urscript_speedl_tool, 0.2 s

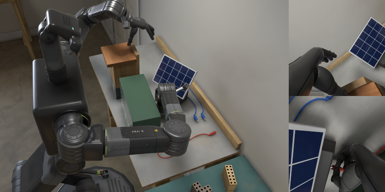R 83 1007 962, -28 52 80, 27 85 -46, 0, tips 19 39 105, 20 50 106, 7 44 65, -10 42 58, -22 41 53. L -17 733 1106, 4 99 10, -93 7 -36, 96, tips 15 12 123, 21 -106 124, 4 -106 125, -13 -107 122, -28 -104 102. Base. Camera 1049, 0 71 71, 100 0 0

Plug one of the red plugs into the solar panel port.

speedl(in_tool([0.000, 0.000, 0.000, 0.00, 0.00, 0.00]), a=5) # right
rq_move(255) # right
set_thumb([0.000, 0.000, 0.000]) # right
set_index([0.000, 0.000, 0.000]) # right
set_middle([0.000, -0.001, 0.008]) # right
set_ring([0.000, 0.000, 0.000]) # right
set_little([0.000, 0.000, 0.000]) # right
speedl(in_tool([0.000, 0.000, 0.000, 0.00, 0.00, 0.00]), a=5) # left
rq_move(0) # left
set_thumb([0.000, 0.000, 0.000]) # left
set_index([0.000, 0.000, 0.000]) # left
set_middle([0.000, 0.000, 0.000]) # left
set_ring([0.000, 0.000, 0.000]) # left
set_little([0.000, 0.000, 0.000]) # left
set_base([0.000, 0.000, 0.00])
